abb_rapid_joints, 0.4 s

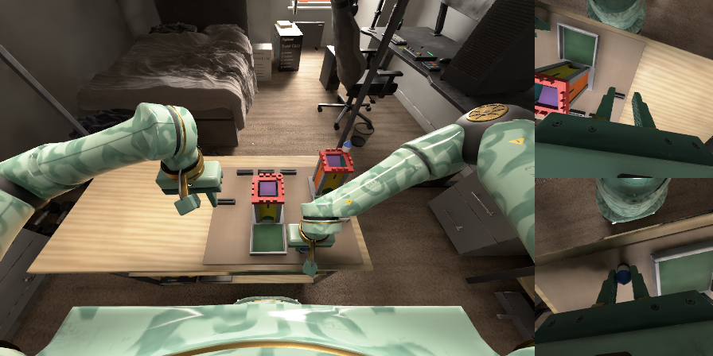R joints 93 23 -129 125 -138 70 -89, 289 -107 38, 0 1 -100, -1 100 1, 23. L joints 71 41 -68 131 129 -134 138, 347 149 207, 0 0 -100, -6 100 0, 30. Torso joints 358. Base. Head 0 53. Camera 133 0 586, 60 0 -80, 0 -100 0
T_ROB_R: MoveAbsJ [92.9,23.3,-129.4,125.4,-138.1,69.7,-88.5], vmax, fine, tool0;
T_ROB_R: g_MoveTo 23.4;
T_ROB_L: MoveAbsJ [71.2,40.7,-67.8,130.8,128.7,-134.1,137.8], vmax, fine, tool0;
T_ROB_L: g_MoveTo 30.4;
Set_torso [357.9];
Set_base [0.0,0.0,0.0];
Set_head [-0.1,53.0];

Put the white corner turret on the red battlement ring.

T_ROB_R: MoveAbsJ [97.3,24.4,-127.4,128.0,-133.5,71.0,-90.6], vmax, fine, tool0;
T_ROB_R: g_MoveTo 0.4;
Set_head [0.1,52.9];
